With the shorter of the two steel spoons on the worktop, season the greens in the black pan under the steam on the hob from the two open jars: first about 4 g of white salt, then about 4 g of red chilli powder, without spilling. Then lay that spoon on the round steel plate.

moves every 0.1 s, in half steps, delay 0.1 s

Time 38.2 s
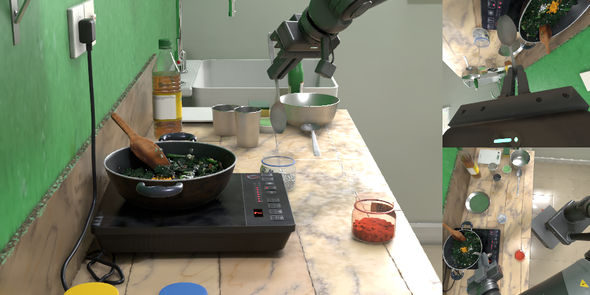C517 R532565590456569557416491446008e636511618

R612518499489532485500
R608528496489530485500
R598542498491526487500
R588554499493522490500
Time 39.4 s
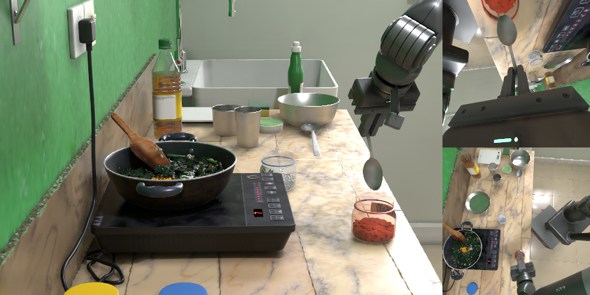C517 R573593589485580558403500475008e647504619

hold
hold
R502506496506500502500
R502514492512500503500
R505528486518500505500
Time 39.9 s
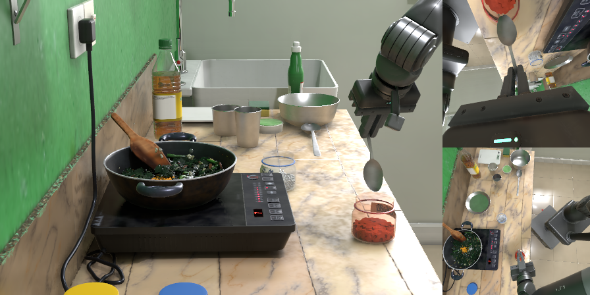C517 R573593589485580559403500475008e647505619

R505536488520500505500
R505544488516500505500
R502546494510500503500
R502546498506500502500
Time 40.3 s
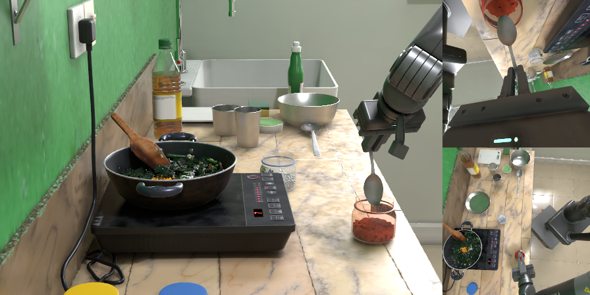C517 R574600586482571568403500475008e646511611

R502544500
R500540502494500498500
R498534504484500495500
R498526506474500494500
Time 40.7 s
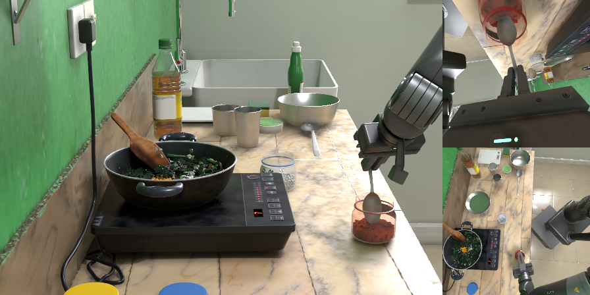C517 R574609586482570569403500475008e644514607

R497520510468500492500
R497516510466500492500
R498516508467500490500
R500514506467500490500
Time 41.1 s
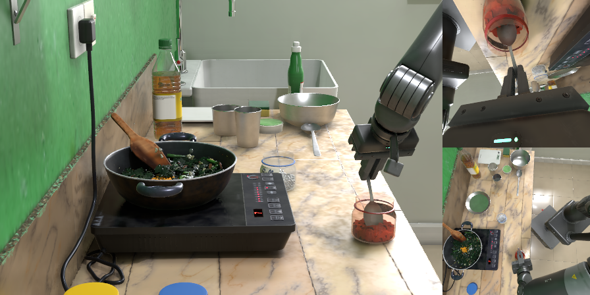C517 R573614588486583554403500475008e642510614

R498514508466500492500
R500510508466500492500
R497502512468500492500
R497496514472500492500
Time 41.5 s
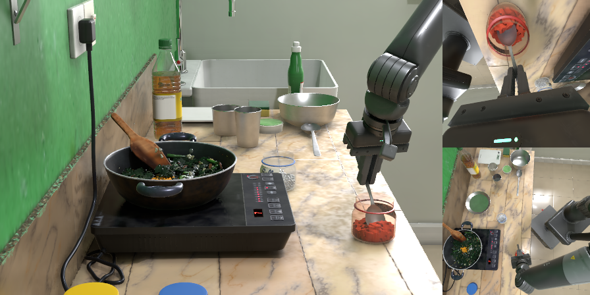C517 R573617589491594533403500475008e641505624

R497492514476500493500
R497490514478500495500
R497488516480500495500
R497486516480500495500
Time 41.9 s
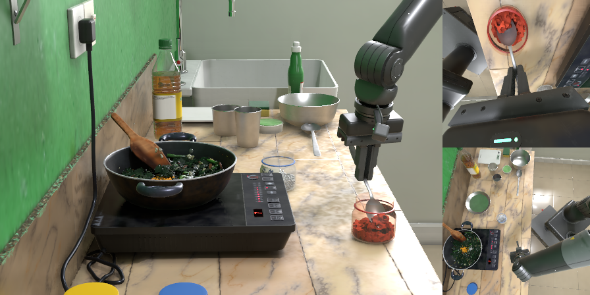C517 R572616592496598517403500475008e641501633

R495486516480500495500
R493486518476500493500
R493490520472500492500
R495494522467500490500
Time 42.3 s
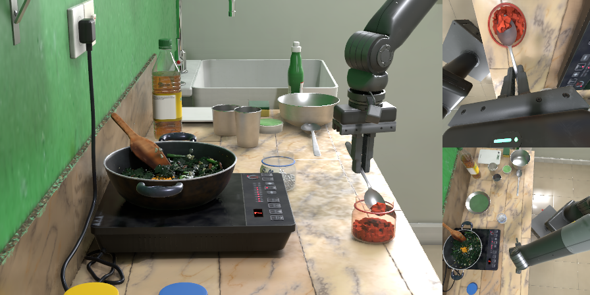C517 R572613595499600502403500475008e641498640

R497498520465500490500
R495502518463500490500
R497506512461500490500
R498508508461500490500
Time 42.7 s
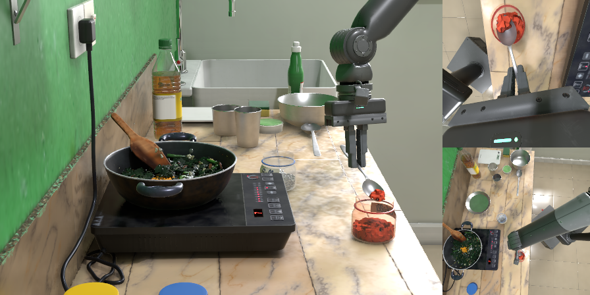C517 R571613599506598479403500475008e639497650

R500508504461500490500
R500508500463500490500
R500508498465500490500
R500508498472500492500
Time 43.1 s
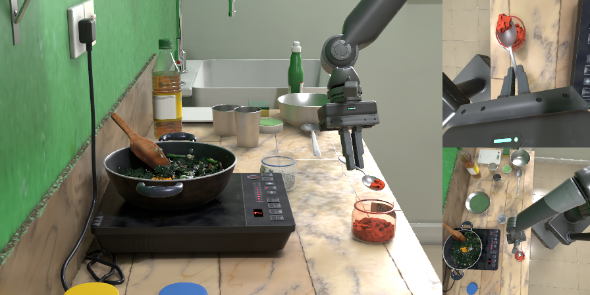C517 R570614600512588454403500475008e633498660

R500504498480500495500
hold
hold
hold
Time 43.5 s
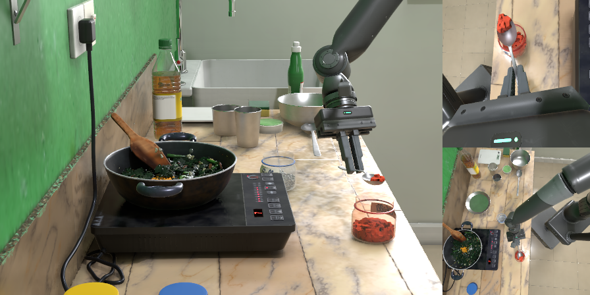C517 R570616600515580442403500475008e629501665

hold
hold
hold
R496492502
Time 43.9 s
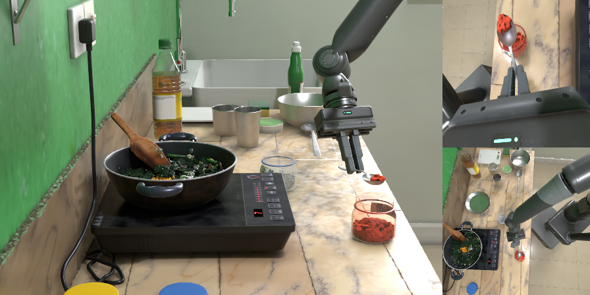C517 R570616600515580442403500475008e629501665

R490482501
R480466505500502500500
R470452506500504500500
R455444509
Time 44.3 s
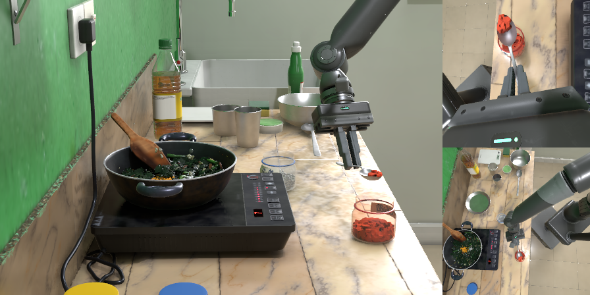C517 R568612600515580442403500475008e630500665

R445444511500504500500
R431452514500506500500
R421460515500508500500
R409474517500508500500
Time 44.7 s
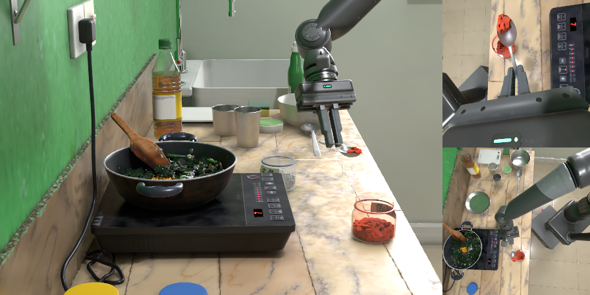C517 R558601602513580441402500478008e630500665

R401482516500508500500
R397492518502510500500
R397494520502510500500
R397496520502510502500
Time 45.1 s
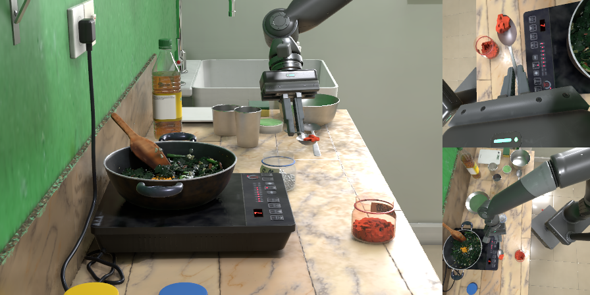C517 R538597606510580441401501484008e620507665

R397496520500508502500
R397496520502508502500
R397498520504510502500
R403494518512508509500
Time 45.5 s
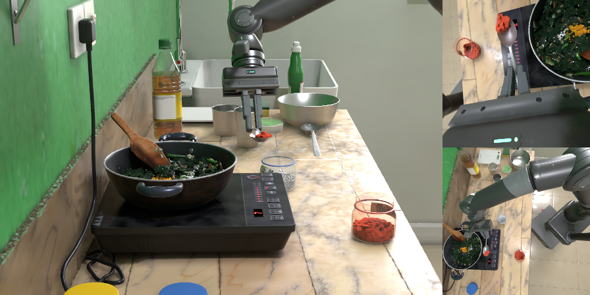C517 R518597610506581442401500490008e608518664

R409490519517506513500
R423484513523502519500
R437484512529500522500
R451480507531498526500
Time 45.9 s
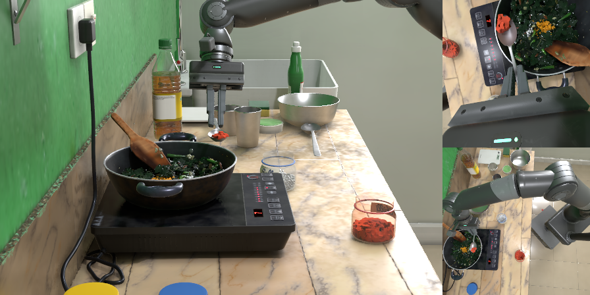C517 R499595614498587451400494494008e599529660

R458482505533496526500
R462480504533494526500
R464482500533492524500
R466482498533490524500
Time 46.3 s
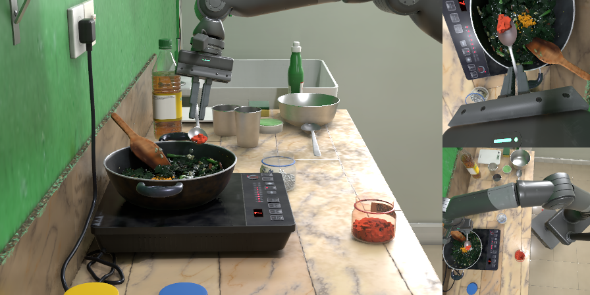C517 R490592615483594471403479488008e598531652

R470482496533490522500
R477480491533490522500
R483478487533488522500
R489478483535486520500
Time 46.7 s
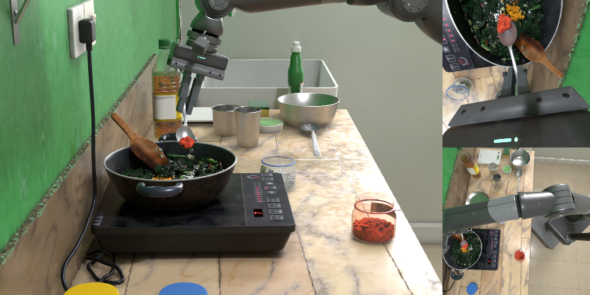C517 R484588614470595491408469475008e599533643

R493478482535488518500
R497480478535486518500
R501480476533486518500
R502480474533484516500
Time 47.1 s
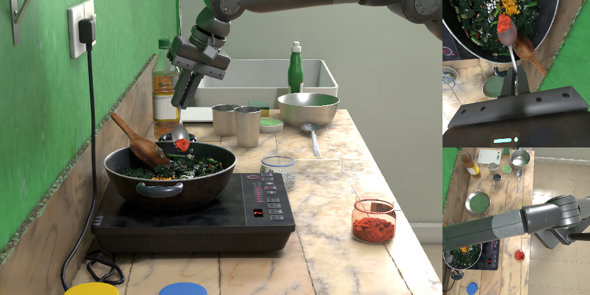C517 R482584611458590510416465459008e603532634

R500482472533484514500
R500482470535484514500
R502486470535484514500
R504488468535482514500
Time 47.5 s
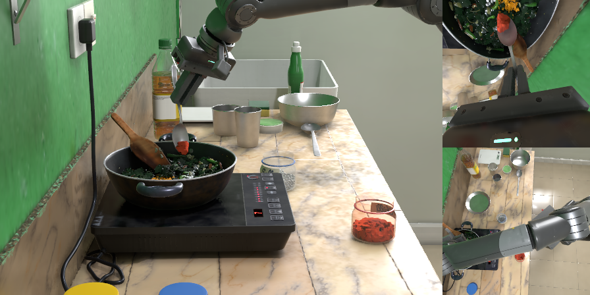C517 R482580605447581524425468442008e608531625

R502490470533482512500
R502490468533482510500
R502494468533482510500
R504494466535480510500
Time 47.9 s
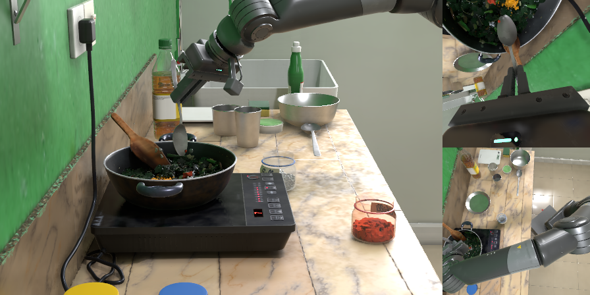C517 R483578599437569535435478427008e612532617

R504496464536480508500
R504498466532482506500
R504500470528484506500
R503500478522488505500
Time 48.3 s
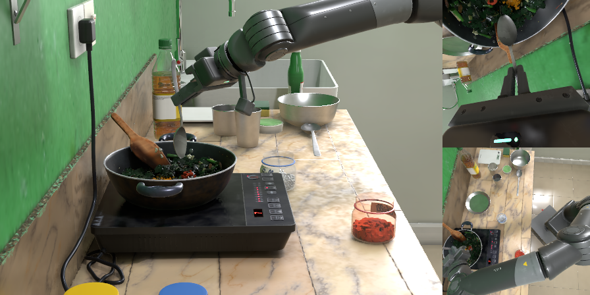C517 R483578592428556541447494415008e617535610

R503500486514492503500
R500500494506496500500
hold
hold
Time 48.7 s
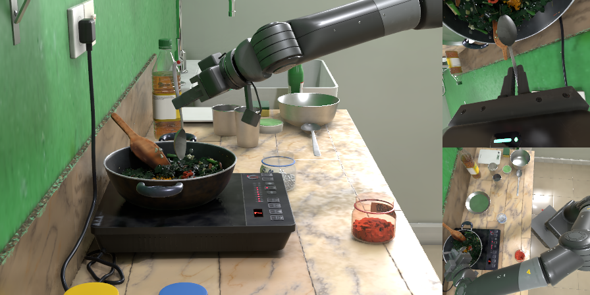C517 R484578589424550542453502412008e619536606

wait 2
R502494508496502500500
R501488516492506500500
R502478530482512499500
R502472540474518496500
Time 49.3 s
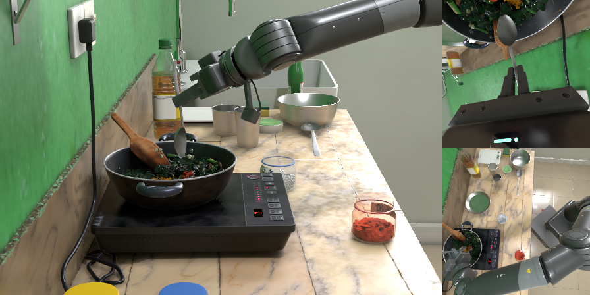C517 R484577590425551542451500413008e618535608

R503466554468522496500
R502470562468522494500
R502476570468524494500
R497484578470526494500
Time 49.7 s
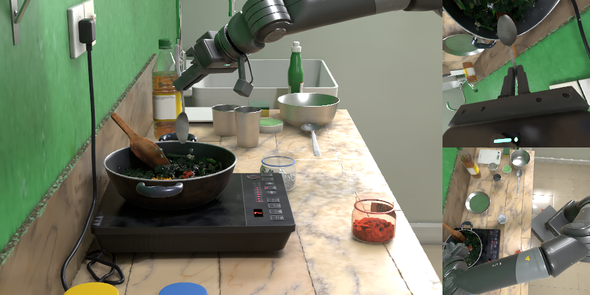C517 R484571600432561540440485422008e617529615

R493494590472530494500
R488502597472530494500
R488508601472530494500
R488508603474530494500
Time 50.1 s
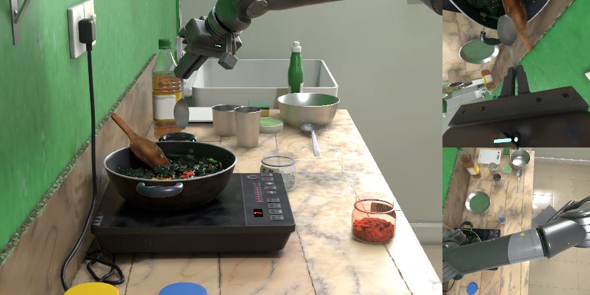C517 R483569617443572539425473439008e613526625

R490510604474530494500
R490512604474530494500
R492512604472530494500
R494514602472530492500
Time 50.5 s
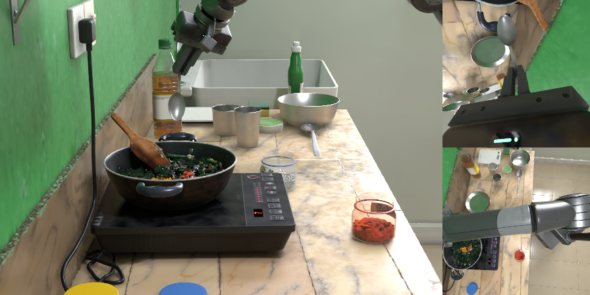C517 R481572638453581536414467462008e607526636

R494516598472530494500
R495522592472528494500
R497530586470526494500
R497540578468526494500
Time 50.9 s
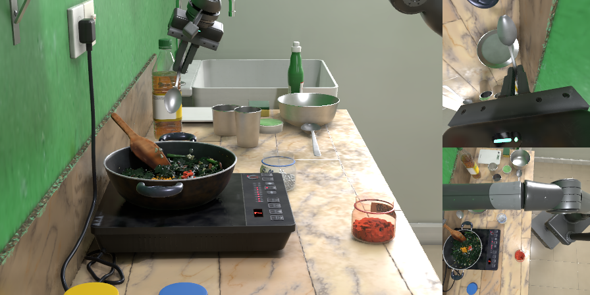C517 R480575658464589528407466487008e601529648

R498548570468524494500
R498554560466522494500
R501562552466522494500
R503570542464520494500
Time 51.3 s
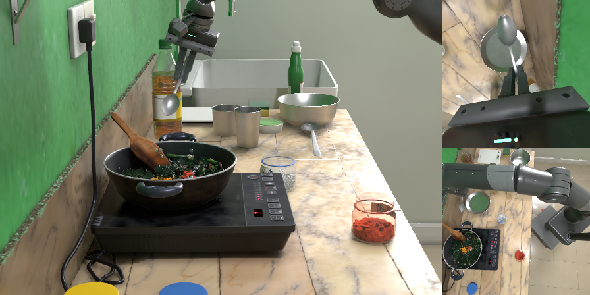C517 R479584672471595513405470510008e597532661

R504576534464518494500
R502578532462516494500
R502582526462514494500
R503584524462514494500
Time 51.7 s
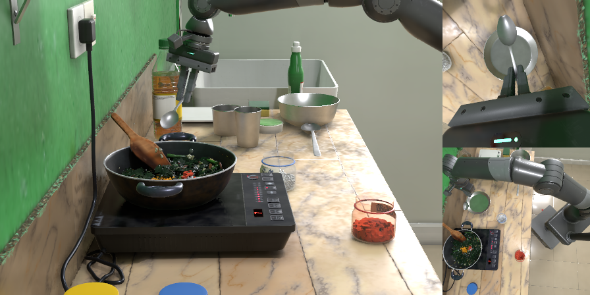C517 R480599680476597493407479529008e594537672

R501588520462512494500
R499590518462510494500
R499590514466508496500
R500586508472506496500
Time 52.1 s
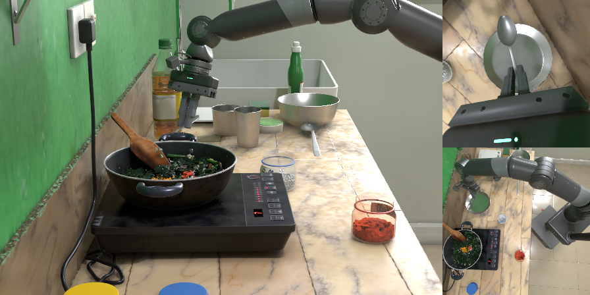C517 R480617684479593470409492541008e590546684

R500574506482504497500
R500562504
R498542500
R500528500
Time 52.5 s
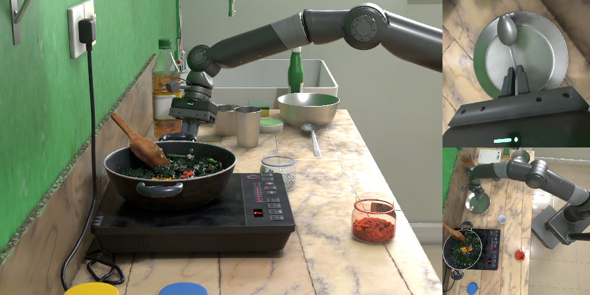C517 R480632685480588458410500544008e587556690

R500516502498500502500
hold
R500504502500500500500
hold
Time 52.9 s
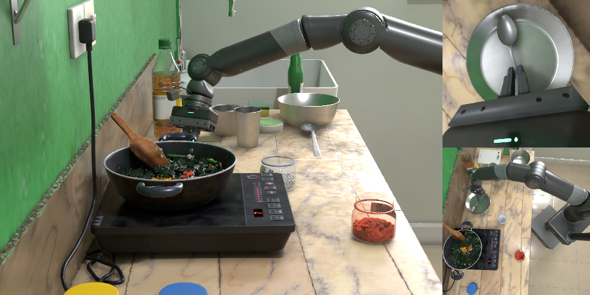C517 R480637686479588457410500544008e587557691

hold
hold
R500500500500500500526
hold
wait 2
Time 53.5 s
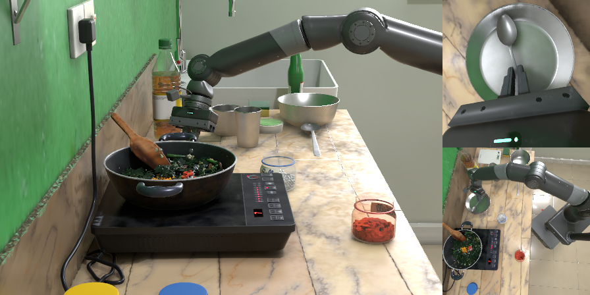C517 R480637686479588457410500544008e587558691

hold
hold
hold
hold
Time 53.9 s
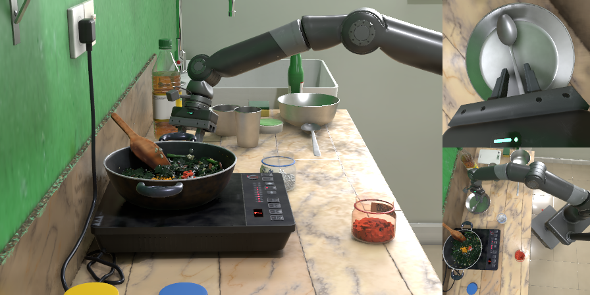C517 R480637686479588457410500544034e587558691

R500496500500500500511
R500490500
R502478500
R502462500
R504448500500500500540
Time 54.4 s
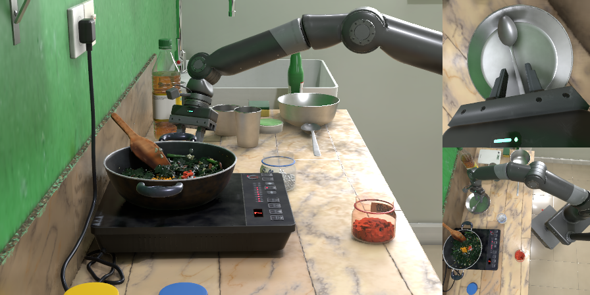C517 R480635686479588457410500544043e587557691

R508440498500500500540
R518428497500500500540
R528418498500500500540
R536412498500500500538
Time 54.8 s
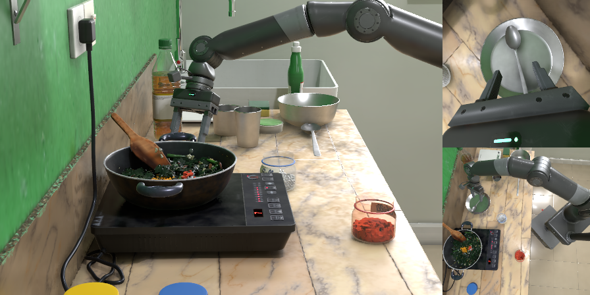C517 R481623685479588457410500544072e590549690

R540414496
R536426496e535436484
R526448498e523458485
R514474497e512478493
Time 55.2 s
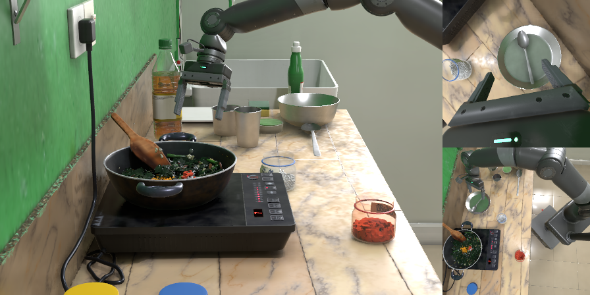C517 R489607685478588457410500544108e597534688

R506490498
hold
R500498500
hold
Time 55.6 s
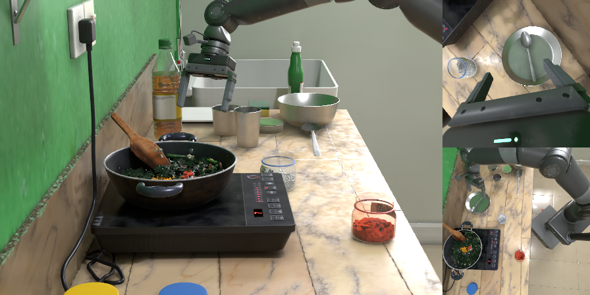C517 R491603684479588457410500544110e599531687

hold
hold
hold
hold
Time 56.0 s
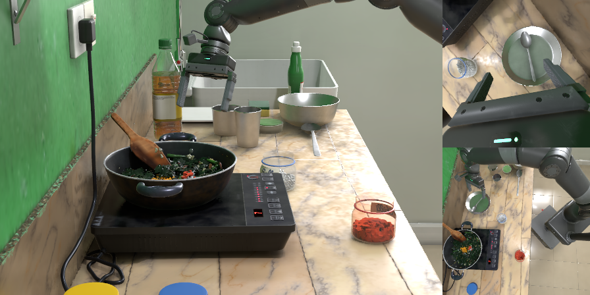C517 R491603684479588457410500544110e599531687

hold
hold
